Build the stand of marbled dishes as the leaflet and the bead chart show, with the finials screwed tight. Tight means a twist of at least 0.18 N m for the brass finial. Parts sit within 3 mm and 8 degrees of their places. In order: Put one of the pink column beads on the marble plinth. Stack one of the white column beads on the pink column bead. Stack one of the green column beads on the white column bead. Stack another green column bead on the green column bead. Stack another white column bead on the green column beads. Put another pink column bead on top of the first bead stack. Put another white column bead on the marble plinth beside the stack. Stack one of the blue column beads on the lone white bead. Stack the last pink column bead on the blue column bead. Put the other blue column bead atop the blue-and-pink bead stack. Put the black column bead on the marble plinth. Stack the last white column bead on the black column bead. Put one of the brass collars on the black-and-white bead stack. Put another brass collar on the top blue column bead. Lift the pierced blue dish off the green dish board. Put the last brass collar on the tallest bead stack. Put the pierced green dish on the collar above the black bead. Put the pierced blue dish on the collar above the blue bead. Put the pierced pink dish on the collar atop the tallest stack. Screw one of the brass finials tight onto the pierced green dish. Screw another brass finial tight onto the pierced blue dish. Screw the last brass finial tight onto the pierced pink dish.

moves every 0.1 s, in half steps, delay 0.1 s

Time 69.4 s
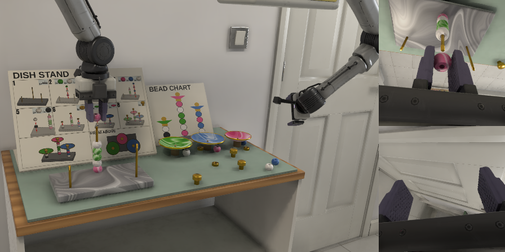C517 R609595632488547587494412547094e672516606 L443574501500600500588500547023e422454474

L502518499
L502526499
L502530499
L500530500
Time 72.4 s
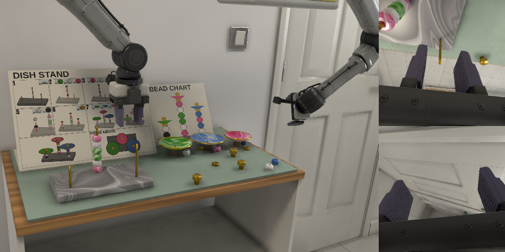C517 R608595632488547587494412547094e672516606 L466578507500600500588500547040e422468475

L615528529
L616528527
L614530528
L611532527
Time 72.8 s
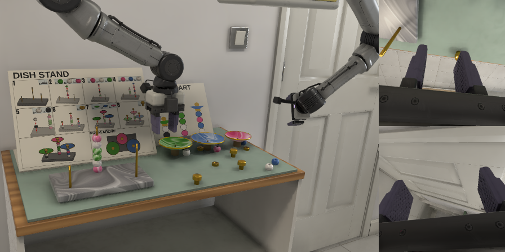C517 R609595632488547587494412547094e672516606 L490584513500600501588500547040e427493480

L611534527e565614532
L610530528e572608535
L611528530e579600535
L611526527e587592533
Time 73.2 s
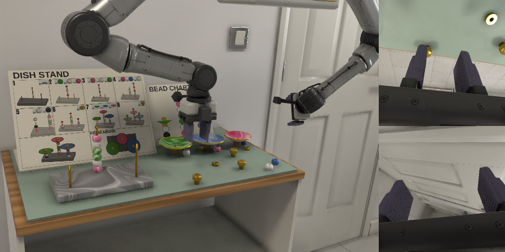C517 R609595633488547587494412547094e672516606 L513591519500600501588500547040e440517487

L610528525e591582532
L608528525e595574530
L608528525e596564529
L607528527e598556533
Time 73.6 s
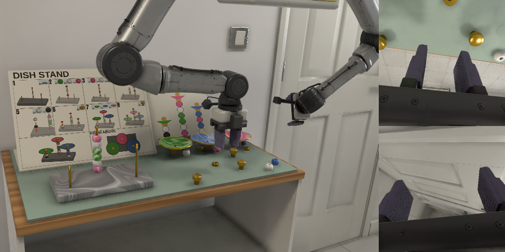C517 R609595632488547587494412547094e672516606 L536596524500600500588500547040e459535494

L610528528e602550535
L607528527e601542533
L600528527e597532531
L580524523e577522525
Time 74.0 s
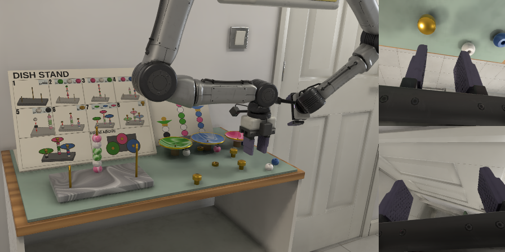C517 R609595633488547587494412547094e672516606 L559603530500600500588500547040e480545501

L555516515
L529508508
L511502503
hold
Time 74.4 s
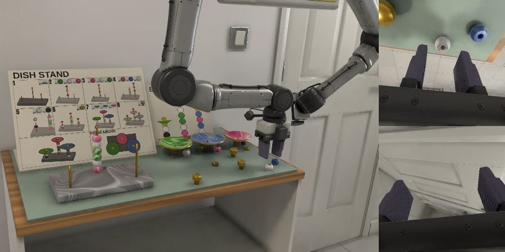C517 R609595632488547587494412547094e672516606 L569606533500600500588500547040e493549505

hold
L499510498
L499522498
L500536500
L503544501
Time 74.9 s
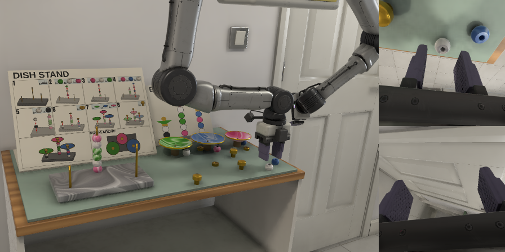C517 R609595632488547587494412547094e672516606 L569608532500600500588500547040e493549505

L502542499
L502530499
L500516500
Le497500507
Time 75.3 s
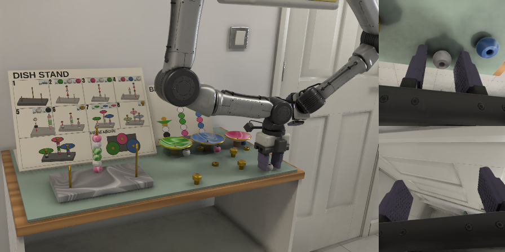C517 R609595632488547587494412547094e672516606 L569615533500600500588500547040e495549505

hold
L498500501500500500460
L500500500
hold
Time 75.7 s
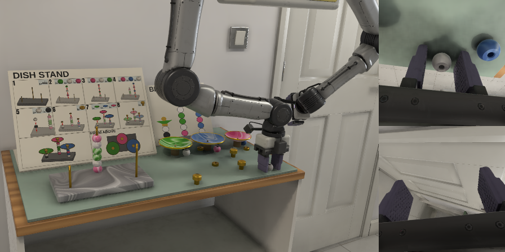C517 R609595632488547587494412547094e672516606 L569617533500600500588499547040e495549506

hold
hold
hold
hold
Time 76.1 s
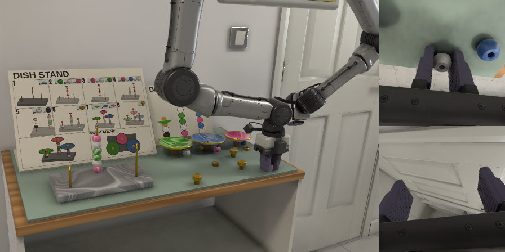C517 R609595632488547587494412547094e672516606 L569617533500600500588499547024e495549506

hold
L500498500
L500488500
L497476499
L482460495
L463450486500502500500
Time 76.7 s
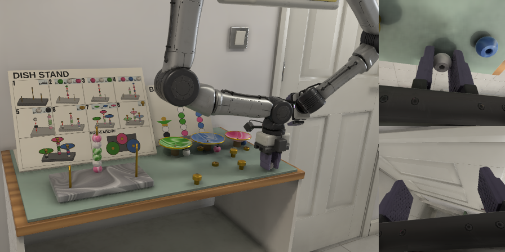C517 R609595632488547587494412547094e672516606 L569614533500600500588499547024e495549505

L435456475500506500500e428484479
L413468467500508500500e410474476
L399476464500508500500e400466473
L399476459500508500500e400458468
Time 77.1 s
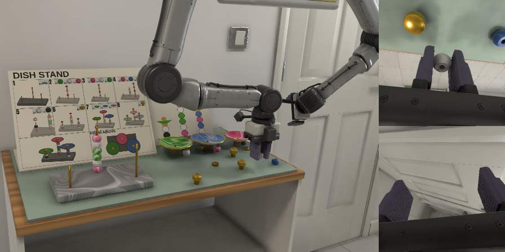C517 R609594633488547587494412547094e672516606 L557605528501600501590499544024e481546501

L400474461500506500500e403452469
L399472464500506500500e405444470
L399474464498508501500e408438470
L399476464498508501500e411432471
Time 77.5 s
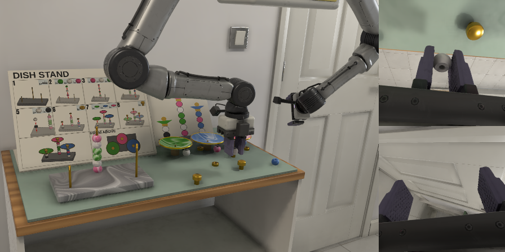C517 R609594633488547587494412547094e672516606 L536600520501600500592499540024e461536494

L399476464500508500500e414424469
L397474461500508500500e416414468
L397474461500508500500e423408468
L400474461500508500500e431404470
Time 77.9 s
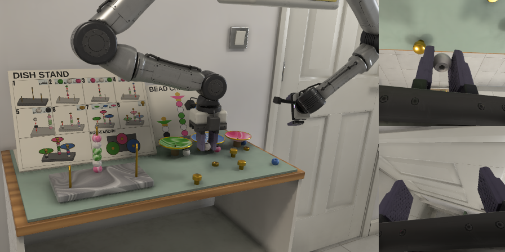C517 R609595632488547587494412547094e672516606 L515594512501600500594499534024e443520488

L402476465501508502500e440402472
L401476466501508502500
L399476464500506500500
L401476463500506500500
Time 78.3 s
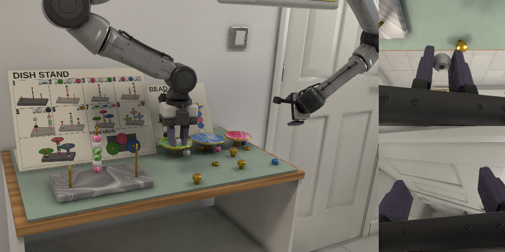C517 R609594633488547587494412547094e672516606 L494589505500600500596500528024e430499482

L408476466500506500500
L418476471500506500500
L441482481500504500500
L464490487500504500500
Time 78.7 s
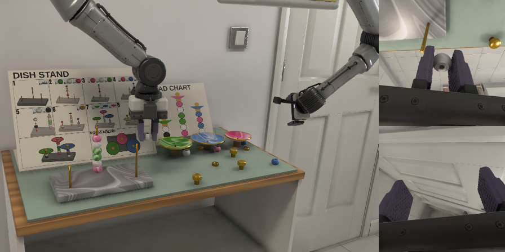C517 R608595632488547587494412547094e672516606 L475584498501600500597499524024e423478476

L484496493
hold
hold
hold
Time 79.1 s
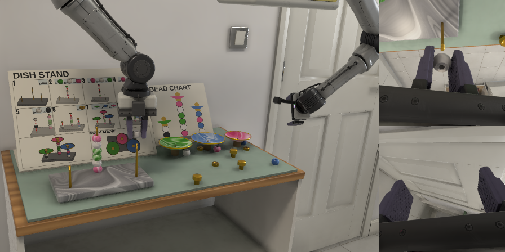C517 R609595633488547587494412547094e672516606 L470582496501600500597499522024e423473475

L500500500
L500502500
L500512500
L502522499
L502530499
L502534499
